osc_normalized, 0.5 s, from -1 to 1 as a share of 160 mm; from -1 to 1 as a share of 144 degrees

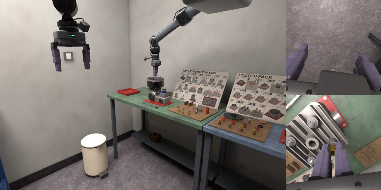R 611 -351 235, -1 0 -100, 88 -48 0, 12. L 325 457 361, 0 0 -100, 0 -100 0, 94. Base. Camera -265 686 403, 68 -68 -25, -71 -70 -1

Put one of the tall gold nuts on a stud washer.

[-0.002, 0.000, -0.001, -0.001, 0.001, -0.443, 1.00, 0.000, 0.000, 0.000, 0.000, 0.000, 0.000, -1.00, 0.000, 0.000, 0.000]
